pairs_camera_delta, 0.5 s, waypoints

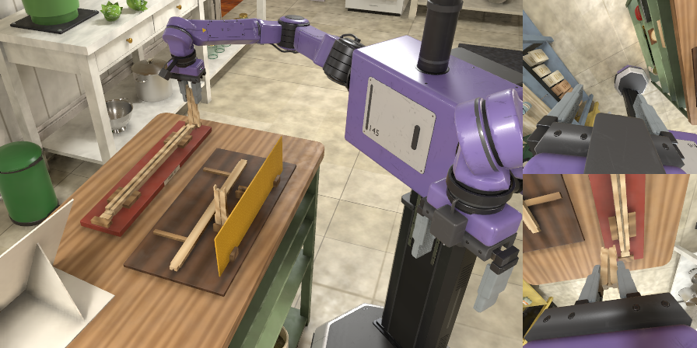R -206 -229 1535, 7 72 69, -93 -20 30, 28. L 243 124 655, 2 80 60, -51 -51 69, 94. Base. Camera 899, -2 -80 -60

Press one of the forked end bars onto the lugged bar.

R: position x=-27 y=-14 z=+53 rotation rx=+0.6 ry=-0.3 rz=+0.3 grip=-11 | L: position x=+0 y=+0 z=+0 | base forward=+0 left=+0 turn_left=+0.0
